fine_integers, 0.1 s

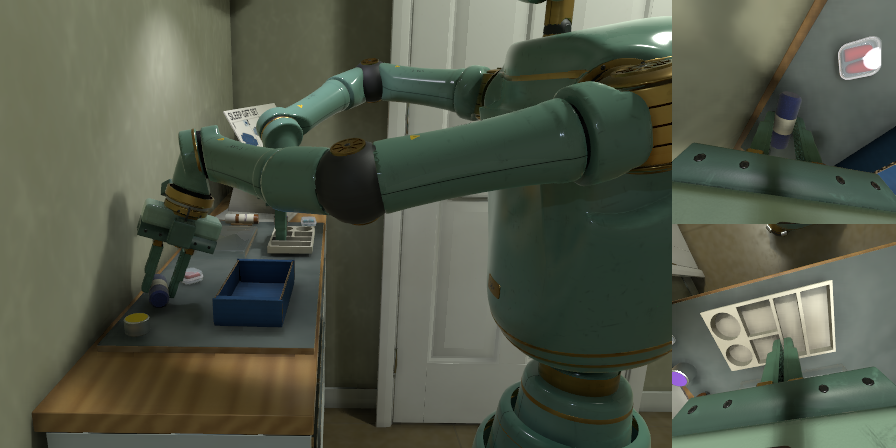R 523 -241 35, 0 0 -100, 0 100 0, 3. L 678 55 41, 34 11 -94, -88 -31 -35, 27. Base. Camera 424 818 349, -1 -96 -26, -100 1 1
52272,-24056,3483,-74,-31374,-10,279,67786,5525,4101,-23100,16398,-3036,2681,0,0,0

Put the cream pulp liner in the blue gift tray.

52308,-23843,4820,-82,-31381,-2,422,67256,5724,5536,-23209,16346,-2850,2296,-8,-10,-6
